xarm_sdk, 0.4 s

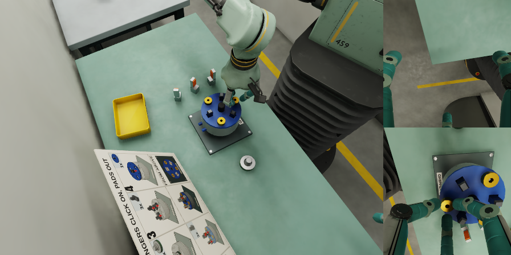R 407 -175 140, 0 0 -100, 59 -81 0, 21, tips 0 -19 146, 16 9 146, -16 9 146. L 487 304 217, 0 0 -100, 0 -100 0, 142, tips 0 82 147, 71 -41 147, -71 -41 147. Base. Camera 731 3 689, -28 -34 -90, -68 73 -6
right.set_servo_cartesian([407.0, -174.5, 140.0, 180.0, 0.0, 36.3])
right.set_gripper_position(127)
right.move_thumb(0.0, -19.4, 146.4)
right.move_index(16.0, 9.1, 146.1)
right.move_middle(-15.7, 9.0, 146.1)
left.set_servo_cartesian([486.5, 303.9, 217.4, -180.0, 0.1, 0.1])
left.set_gripper_position(850)
left.move_thumb(0.0, 82.0, 146.6)
left.move_index(71.1, -41.0, 146.5)
left.move_middle(-71.1, -41.0, 146.5)
base.move(0.0, 0.0, 0.0)

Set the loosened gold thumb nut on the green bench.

right.set_servo_cartesian([407.2, -174.8, 139.9, 180.0, 0.1, -18.5])
right.set_gripper_position(151)
right.move_thumb(0.0, -20.4, 146.6)
right.move_index(17.5, 10.1, 146.5)
right.move_middle(-17.3, 10.0, 146.5)
left.set_servo_cartesian([486.6, 303.8, 217.3, -179.9, 0.1, 0.1])
base.move(0.1, 0.0, 0.0)
